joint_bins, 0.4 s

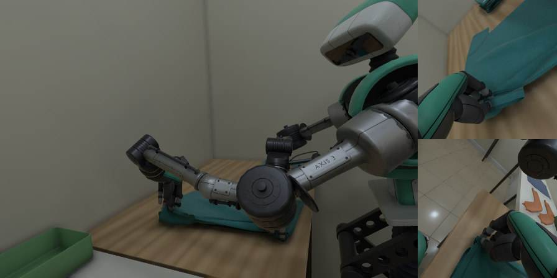R joints 73 18 -86 116 61 -60 6, 301 151 826, 0 1 -100, 1 100 1, 0, tips 20 51 120, 24 61 127, 3 50 123, -12 49 121, -27 51 109. L joints 64 26 -33 65 77 -90 -71, 607 165 852, 7 1 -100, 0 100 1, 0, tips 15 -50 120, 24 -58 126, 2 -56 126, -12 -49 122, -28 -51 109. Torso joints 205. Base. Camera 205 773 1160, 40 -90 -15, -92 -40 -6

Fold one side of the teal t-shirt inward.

127 127 126 124 128 129 124 0 128 128 128 128 128 128 128 128 128 128 128 128 128 128 128 128 128 128 128 128 128 128 0 128 128 128 128 128 128 128 128 128 128 128 128 128 128 128 128 128 128 128
